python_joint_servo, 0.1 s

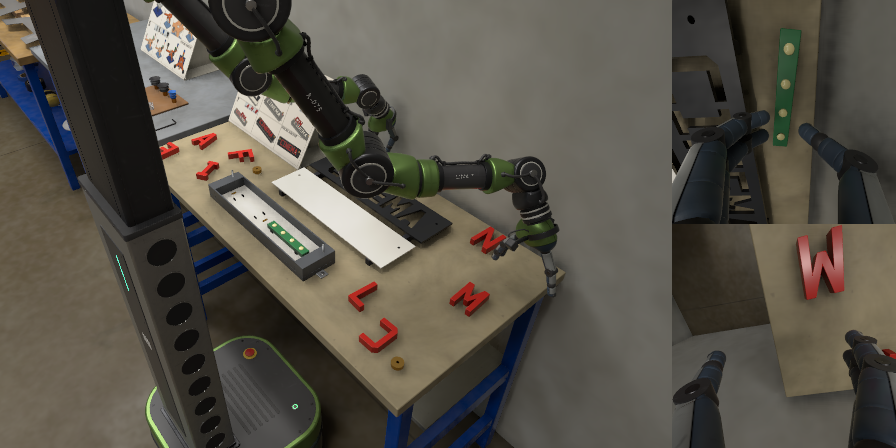R joints 30 24 62 -38 -70 -108, 531 -554 102, 0 0 -100, 7 100 0, 126, tips 0 -75 146, 12 74 147, -12 74 147. L joints -16 28 48 -8 -37 -167, 663 61 62, -1 -1 -100, 99 -14 -1, 32, tips 0 25 146, 12 -24 147, -12 -24 147. Torso joints 826. Base. Camera -346 -947 961, 49 59 -64, 77 -64 0
right.servo_j([0.524, 0.413, 1.084, -0.659, -1.224, -1.885])
right.gripper.move(0.126)
right.move_thumb(0.000, -0.075, 0.146)
right.move_index(0.012, 0.074, 0.147)
right.move_middle(-0.012, 0.074, 0.147)
left.servo_j([-0.281, 0.494, 0.835, -0.142, -0.651, -2.912])
left.gripper.move(0.032)
left.move_thumb(0.000, 0.025, 0.146)
left.move_index(0.012, -0.024, 0.147)
left.move_middle(-0.012, -0.024, 0.147)
torso.move(0.826)
base.move(0.000, 0.000, 0.000)

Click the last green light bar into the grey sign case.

left.servo_j([-0.284, 0.526, 0.730, -0.174, -0.590, -2.872])
